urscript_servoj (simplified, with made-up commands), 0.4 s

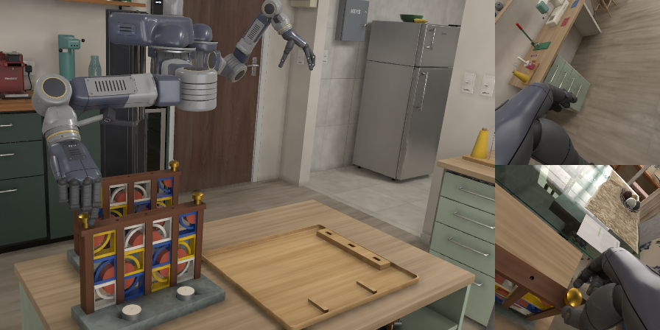R joints 70 89 92 71 -52 -92 -96, 49 -728 230, 1 0 -100, 71 -71 1, 17, tips 16 25 124, 15 69 125, 7 44 75, -9 40 68, -20 39 61. L joints 70 84 -35 99 75 -111 16, 430 382 445, 0 0 -100, -100 0 0, 96, tips 15 12 123, 21 -106 124, 4 -106 125, -13 -107 122, -28 -104 102. Torso joints 606. Base. Camera 402 -1561 604, -6 96 -28, 99 9 7
right: servoj([1.2200, 1.5467, 1.6091, 1.2444, -0.9107, -1.6026, -1.6808])
right: rq_move(211)
right: set_thumb([0.016, 0.025, 0.124])
right: set_index([0.015, 0.069, 0.125])
right: set_middle([0.007, 0.044, 0.075])
right: set_ring([-0.009, 0.040, 0.068])
right: set_little([-0.020, 0.039, 0.061])
left: servoj([1.2202, 1.4581, -0.6093, 1.7257, 1.3100, -1.9300, 0.2764])
left: rq_move(0)
left: set_thumb([0.015, 0.012, 0.123])
left: set_index([0.021, -0.106, 0.124])
left: set_middle([0.004, -0.106, 0.125])
left: set_ring([-0.013, -0.107, 0.122])
left: set_little([-0.028, -0.104, 0.102])
set_torso([0.606])
set_base([0.000, 0.000, 0.0000])

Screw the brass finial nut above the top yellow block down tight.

right: servoj([1.2205, 1.5467, 1.6088, 1.2441, -0.9107, -1.6016, -1.6805])
right: rq_move(246)
right: set_thumb([0.000, 0.035, 0.124])
right: set_index([0.031, 0.060, 0.125])
right: set_little([-0.021, 0.039, 0.060])
